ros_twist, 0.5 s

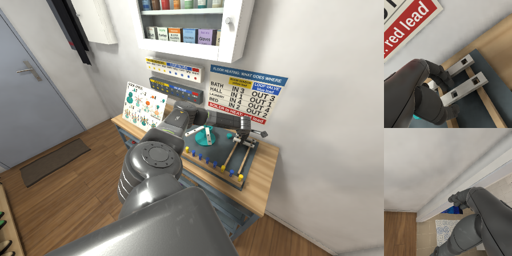R 541 -176 609, -1 0 -100, 100 0 -1, 96, tips 15 -12 123, 21 106 124, 4 106 125, -13 107 122, -28 104 102. L 559 451 47, 0 0 -100, -86 -52 0, 32, tips 14 -23 124, 24 -70 125, 6 -71 126, -10 -40 66, -21 -39 60. Base. Head 65 40. Camera 29 78 637, 32 69 -65, 90 -43 0

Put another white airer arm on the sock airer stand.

right_twist: {linear: {x: 0.000, y: 0.001, z: 0.000}, angular: {x: 0.00, y: 0.00, z: 0.00}}
right_gripper: {position: 0.096}
right_thumb: {thumb_x: 0.000, thumb_y: 0.000, thumb_z: 0.000}
right_index: {index_x: 0.000, index_y: 0.000, index_z: 0.000}
right_middle: {middle_x: 0.000, middle_y: 0.000, middle_z: 0.000}
right_ring: {ring_x: 0.000, ring_y: 0.000, ring_z: 0.000}
right_little: {little_x: 0.000, little_y: 0.000, little_z: 0.000}
left_twist: {linear: {x: 0.001, y: 0.000, z: -0.007}, angular: {x: 0.00, y: 0.00, z: 0.00}}
left_gripper: {position: 0.016}
left_thumb: {thumb_x: 0.001, thumb_y: -0.016, thumb_z: 0.000}
left_index: {index_x: 0.000, index_y: 0.021, index_z: 0.002}
left_middle: {middle_x: 0.000, middle_y: 0.022, middle_z: 0.000}
left_ring: {ring_x: 0.000, ring_y: 0.000, ring_z: 0.000}
left_little: {little_x: 0.000, little_y: 0.000, little_z: 0.000}
cmd_vel: {linear: {x: 0.000, y: 0.000}, angular: {z: 0.000}}
head: {pan: 0.00, tilt: 0.00}
